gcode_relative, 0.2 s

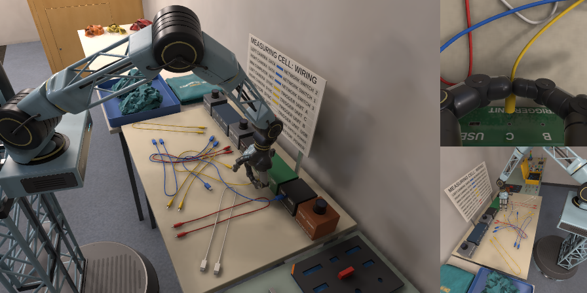R 753 -17 39, -9 3 -100, -22 98 5, 0, tips 0 -13 158, 30 95 176, 0 7 160, -30 95 176. Base. Camera 413 -843 909, 19 76 -62, 97 -23 1

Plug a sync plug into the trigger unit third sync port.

G91 G1 X4.2 Y0.7 Z1.0 A-1.6 B-0.5 C-0.1 S0.2
